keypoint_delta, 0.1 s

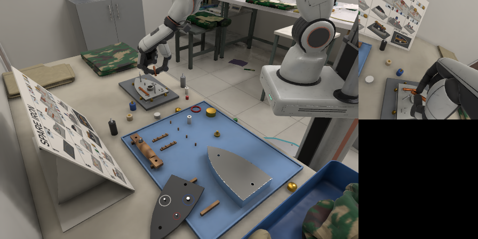R -108 439 870, 0 100 0, -99 0 -15, 0, tips 24 54 154, 26 78 156, 9 64 92, -14 60 82, -31 59 74. Base. Camera 551, -1 61 79, 100 2 0

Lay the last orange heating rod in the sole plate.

R504510511499500502500500498t500503498i500497498m500499501r500500500l500500500
